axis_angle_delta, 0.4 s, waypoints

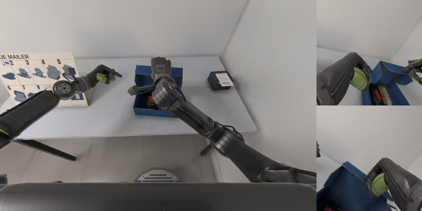R 539 12 1055, 66 5 -75, 75 6 66, 0, tips 21 44 80, 18 42 122, 6 43 74, -10 40 66, -22 39 60. L 538 187 1023, 17 -90 -41, -98 -10 -18, 0, tips 21 -44 81, 17 -48 124, 6 -43 75, -10 -40 66, -23 -38 60. Base. Head 0 55. Camera 94 2 1419, 57 0 -82, 0 -100 0

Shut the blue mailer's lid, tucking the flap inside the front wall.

right position: -1.1 0.1 -1.3; rotation: -0.05 0.00 1.00 1.9; thumb: 0.0 0.0 0.0; index: 0.0 -0.4 -0.2; middle: 0.0 -0.1 0.1; ring: 0.0 0.0 0.0; little: 0.0 0.0 0.0
left position: 1.2 -0.1 1.3; rotation: 0.81 -0.58 -0.07 14.3; thumb: 0.0 0.0 0.0; index: -0.1 0.0 0.0; middle: 0.0 0.0 0.1; ring: 0.0 0.0 0.0; little: 0.0 0.0 0.1
base: 0.0 0.0 0.0
